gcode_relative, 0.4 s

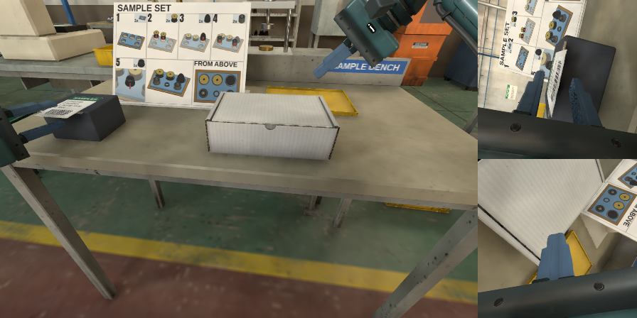R 609 -100 150, 24 61 -76, 29 70 65, 0. L 491 447 74, 94 -35 -5, -5 0 -100, 33. Base. Head 7 36. Camera 116 11 265, 81 10 -58, 12 -99 0

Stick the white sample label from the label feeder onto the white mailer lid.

T2 G91 G1 X0.0 Y0.0 Z0.0 A0.0 B0.0 C0.0 S0.0
